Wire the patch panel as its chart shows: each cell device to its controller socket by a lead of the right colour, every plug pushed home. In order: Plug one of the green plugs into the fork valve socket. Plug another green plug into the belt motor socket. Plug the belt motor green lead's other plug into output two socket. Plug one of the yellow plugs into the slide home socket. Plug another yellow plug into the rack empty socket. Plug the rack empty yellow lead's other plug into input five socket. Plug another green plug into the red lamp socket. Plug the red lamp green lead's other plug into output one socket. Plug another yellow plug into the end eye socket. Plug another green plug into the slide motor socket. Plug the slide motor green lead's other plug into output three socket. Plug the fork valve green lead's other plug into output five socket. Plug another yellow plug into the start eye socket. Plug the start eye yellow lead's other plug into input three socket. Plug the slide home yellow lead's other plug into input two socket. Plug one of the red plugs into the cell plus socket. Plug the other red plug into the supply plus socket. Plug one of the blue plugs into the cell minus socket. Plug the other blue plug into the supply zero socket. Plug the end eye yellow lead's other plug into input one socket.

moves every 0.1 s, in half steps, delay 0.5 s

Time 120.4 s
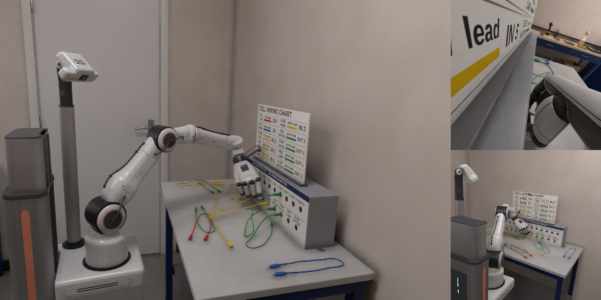C512 R544635606533594503513499401000t521553654i526578657m509564589r485561580l469559573e440561566

R507498501t505515493i503484491
R503498501t502505498i501494497
R500498500t500499500i500501500
R499498498i500501500
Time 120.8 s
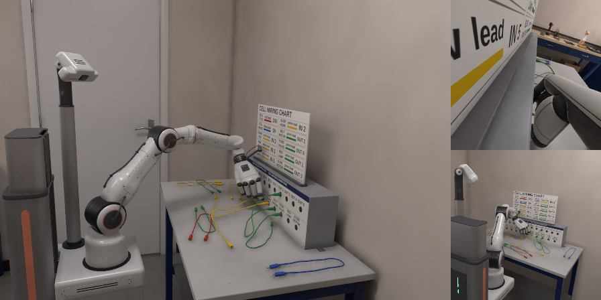C512 R545635606533594503513499401000t520553654i526578657m509564589r485561580l469559573e440561567

R494498497500496500500t500498500i500502500
R486498494500492500500t500497500i500502500
R477498492502490499500t501494500i499507499m500499502r500499502l500499502
R476498490502488499500t503495500i499507499m500499508r500500505l501498505
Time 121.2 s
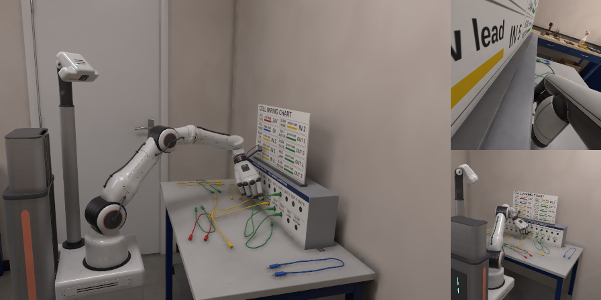C512 R545635606533594503513499401000t520553654i526578657m509564589r485561580l469559573e440561566

R481498490502490499500t503498500m500499508r500499506l500499504
R485498492500492500500t503500501m500500509r500499504l501498507
Rm500500503r501496506
R495498496500498500500i500499500m500500503r501497506l501499505
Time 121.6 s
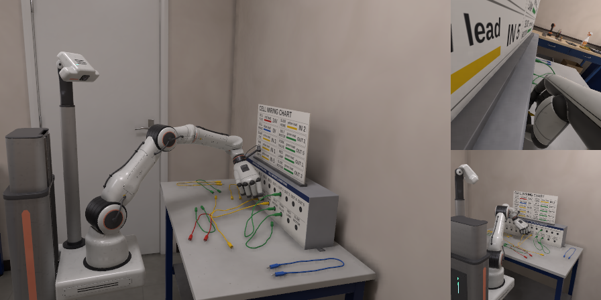C512 R543635606533594505518499402002t520550654i526581657m509564589r485561580l469559573e436557564

R496498497m500500503
Rr500500503l501500502
Rm500500503
hold
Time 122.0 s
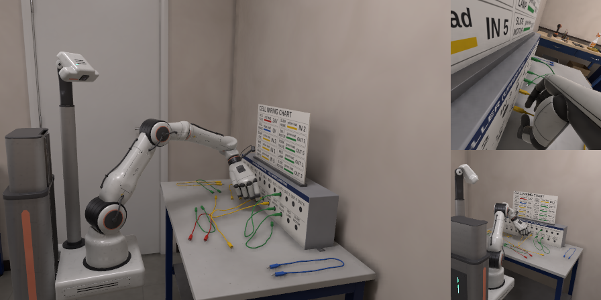C512 R539635604533594508524499403008t523546654i525588657m509563598r485560586l469557578e433553561

Rt500503500i500497500m500499503l500500501
Rt501505500i501495500r499500501
R498498496i501495500
Rt500504500i501495500
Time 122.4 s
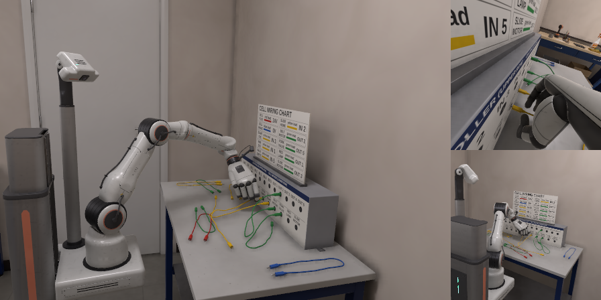C512 R539635604533594508525499403007t524547655i525587657m509563603r486557593l470556584e432553560

Ri501495500
Rt499503500i500495500
Rt500504500i500495500
Rt500504500i500495500
Rt500505500
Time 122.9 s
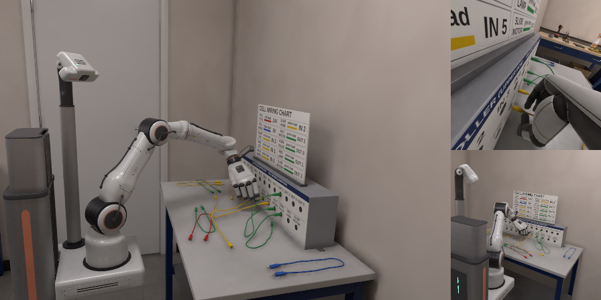C512 R539635604533594508525499403000t525551655i526583657m509561606r486557594l470556585e432553560

Rt501503498i501496498m499500499
Rt501503497i501496497m499500497r500501498l501500498
Rt501506496i501493496m500500496r500501497l501500497
Rm500500496r500501496l500500496
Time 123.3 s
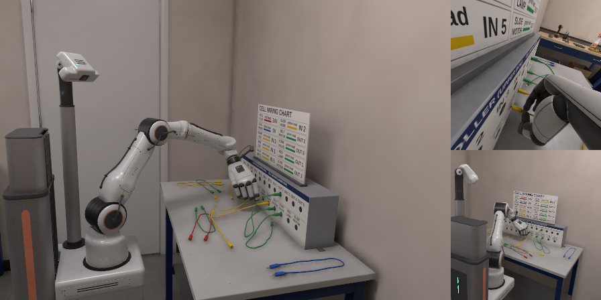C512 R539635604533594508525499403000t524555655i526576657m509561606r486557594l470556585e432553560

Rt501508497m500500497r500501497l500501497
Ri501493496m500500497r500501497
R502498499
R506498499t502509495i502491495m500500498r500500498l501500499
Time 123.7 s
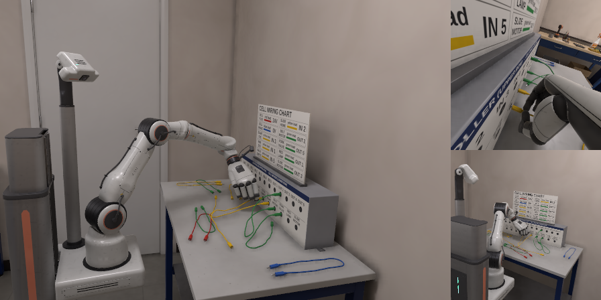C512 R539635604533594508525499403000t524555655i527575657m509562604r486557593l470556584e432553560

R509498500
R510496502t502510495i502490495m500500498l500500498
R512496501
R514498501t503511494i502488493r500501498
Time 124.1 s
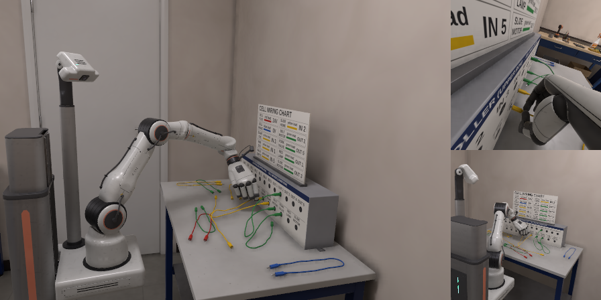C512 R539635604533594508525499403000t524556655i526575657m509562599r486558589l469557580e432553560

R514498501
R511498503t504513494i503487493m500500499l501500499
hold
R509498504t503514493i503486492m500501498r500500499l501501499
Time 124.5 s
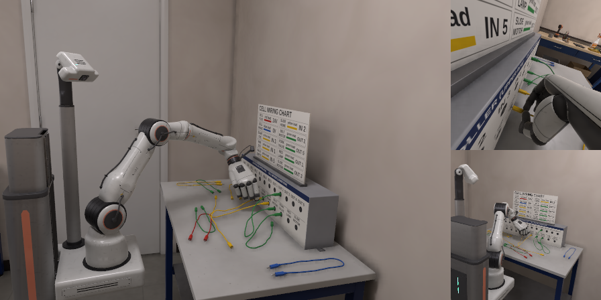C512 R539635604533594508525499403000t523556655i526576658m509562598r486558587l470557579e433553561

hold
Rt501515492i500484490r500501498l500501499
hold
hold
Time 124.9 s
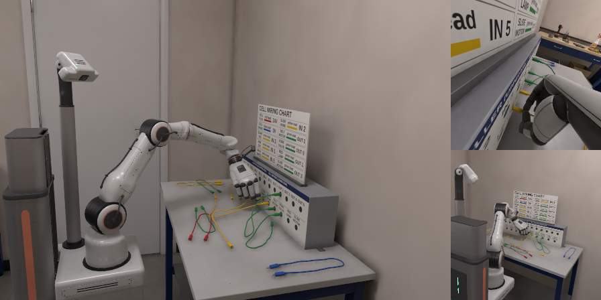C512 R540635605533594508524499403000t524556655i527576658m509562596r486559585l469557578e433554561

R508498502t504515492i502483490m500500499l500500499
R503498501t504509494i501490493m500499501r500499502l501499501
R499498498t503498498i500502497m500498505r500497505l500500504
R496498497t503490501i499510499m500500505r500496506l501498507
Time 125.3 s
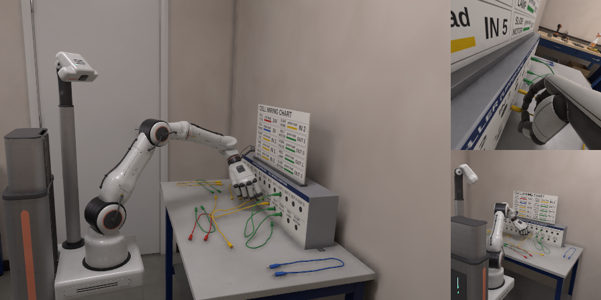C512 R540635605533594508524500403000t523556655i529576658m509563595r486559584l469558576e433554561

R496498497t502489502i499511500m500500504r500497505
R495500496t500492501m500500503r500500503l501498504
R493502495t500498499m499500503r500501502l500500502
R493500495m499500503r500501502
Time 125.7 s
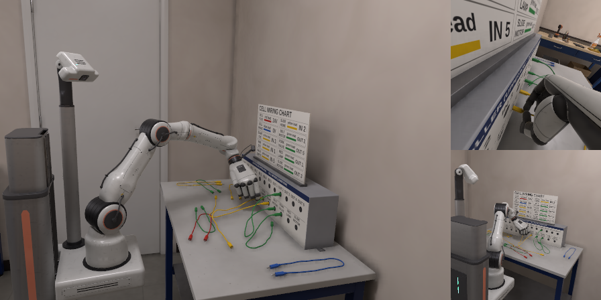C512 R540635605533594508525499403000t521557655i526576658m509563595r486559584l469558576e433554561

Rm500500503l500500501
Rm500500503r499501502
hold
Rr500501501
